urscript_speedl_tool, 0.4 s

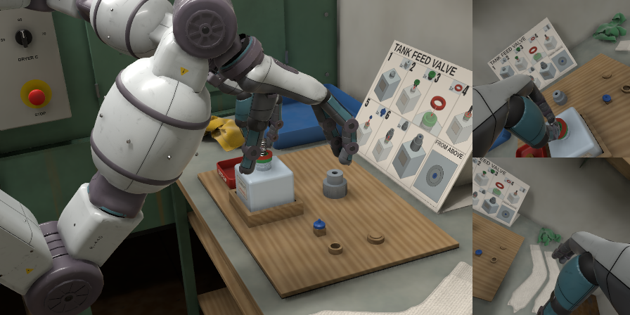R 57 408 856, 1 100 0, 98 -1 18, 119, tips 21 -13 152, 30 130 154, 6 130 155. L 12 557 1254, 1 100 2, -94 1 -33, 1, tips 22 -43 153, 24 -73 154, 9 -56 79. Base. Camera 732, -3 43 90, 100 7 0

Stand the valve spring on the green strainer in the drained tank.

speedl(in_tool([0.000, 0.000, 0.000, 0.00, 0.00, 0.00]), a=5) # right
rq_move(0) # right
set_thumb([0.000, 0.000, 0.000]) # right
set_index([0.000, 0.000, 0.000]) # right
set_middle([0.000, 0.000, 0.000]) # right
speedl(in_tool([-0.002, 0.001, 0.021, 0.00, 0.00, 0.00]), a=5) # left
rq_move(254) # left
set_thumb([-0.002, 0.004, 0.002]) # left
set_index([0.000, -0.002, 0.001]) # left
set_middle([0.000, 0.001, 0.002]) # left
set_base([0.000, 0.000, 0.000])
